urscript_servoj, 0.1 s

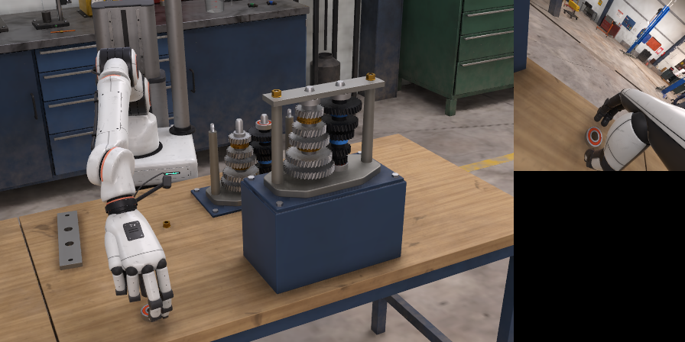R joints 2 54 55 7 43 -41, 893 36 836, 0 0 -100, 96 29 0, 64, tips 22 24 176, 34 109 178, 9 109 178, -14 57 93, -30 55 84. Torso joints 425. Base. Camera 2081 89 1676, -90 13 -43, 16 99 -2
servoj([0.0319, 0.9394, 0.9564, 0.1235, 0.7570, -0.7133])
rq_move(135)
set_thumb([0.022, 0.024, 0.176])
set_index([0.034, 0.109, 0.178])
set_middle([0.009, 0.109, 0.178])
set_ring([-0.014, 0.057, 0.093])
set_little([-0.030, 0.055, 0.084])
set_torso([0.425])
set_base([0.000, 0.000, 0.0000])

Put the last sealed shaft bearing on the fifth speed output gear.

servoj([0.0335, 0.9457, 0.9531, 0.1269, 0.7545, -0.7163])
set_thumb([0.022, 0.023, 0.176])
set_ring([-0.014, 0.056, 0.094])
set_little([-0.031, 0.056, 0.084])
